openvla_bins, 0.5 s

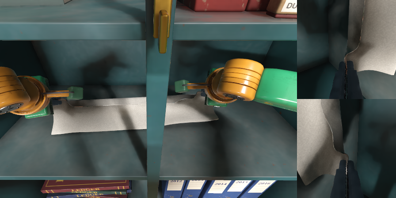R 171 -21 456, 14 3 99, 10 -99 2, 2. L -261 4 428, -25 6 97, 18 98 -2, 2. Head 0 38. Camera 351, 0 -79 -61

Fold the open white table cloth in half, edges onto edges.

125 136 152 104 152 154 0 128 134 151 107 106 99 0 128 128
